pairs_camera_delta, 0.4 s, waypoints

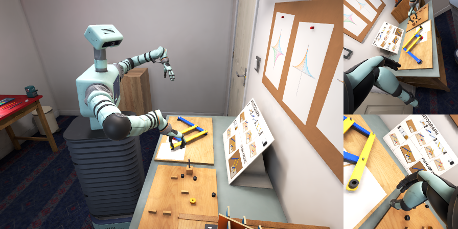R 28 165 1035, 4 88 46, 100 -5 1, 29, tips 13 18 104, 18 60 105, 3 60 105. L -24 -276 1521, 5 88 47, -57 -36 74, 81, tips 13 10 103, 18 -89 104, 3 -90 105. Base. Camera 734, -5 -88 -46

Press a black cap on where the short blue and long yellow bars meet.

R: position x=+7 y=+53 z=-80 rotation rx=+1.2 ry=+23.9 rz=+12.6 grip=+1 thumb thumb_x=+0 thumb_y=+0 thumb_z=+0 index index_x=+0 index_y=+0 index_z=+0 middle middle_x=+0 middle_y=+0 middle_z=-1 | L: position x=+0 y=+0 z=+0 | base forward=+0 left=+0 turn_left=+0.0
